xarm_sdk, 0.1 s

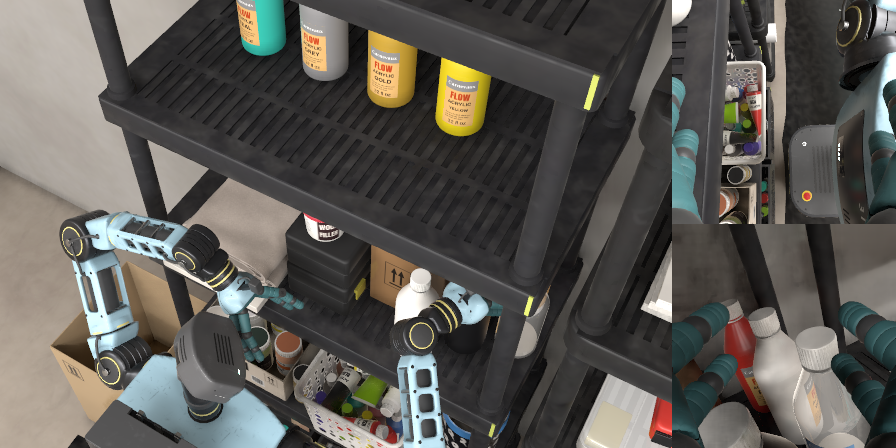R 465 -410 1284, 93 -37 -1, -36 -90 -25, 63, tips 19 -40 131, 19 40 131, -19 40 131, -19 -40 131. L 218 -57 1141, 0 -71 -70, -100 3 -3, 112, tips 19 66 131, 19 -66 131, -19 -66 131, -19 66 131. Camera -454 -626 2593, 52 33 -79, 51 -86 -2
right.set_servo_cartesian([464.5, -410.3, 1283.8, -91.6, -75.3, -110.2])
right.set_gripper_position(480)
right.move_thumb(18.6, -39.7, 131.4)
right.move_index(18.6, 39.6, 131.3)
right.move_middle(-18.6, 39.6, 131.3)
right.move_ring(-18.6, -39.6, 131.3)
left.set_servo_cartesian([218.1, -56.6, 1141.0, -177.3, -45.5, -93.7])
left.set_gripper_position(850)
left.move_thumb(18.6, 66.1, 131.1)
left.move_index(18.6, -66.1, 131.0)
left.move_middle(-18.6, -66.1, 131.0)
left.move_ring(-18.6, 66.1, 131.0)

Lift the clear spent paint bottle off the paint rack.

right.set_servo_cartesian([494.7, -439.4, 1283.9, -92.9, -77.8, -111.3])
right.set_gripper_position(483)
right.move_thumb(18.6, -39.9, 131.4)
right.move_index(18.6, 39.9, 131.3)
right.move_middle(-18.6, 39.9, 131.3)
right.move_ring(-18.6, -39.9, 131.3)
left.set_servo_cartesian([218.0, -56.5, 1140.9, -177.4, -45.4, -93.7])
left.move_ring(-18.6, 66.2, 131.0)
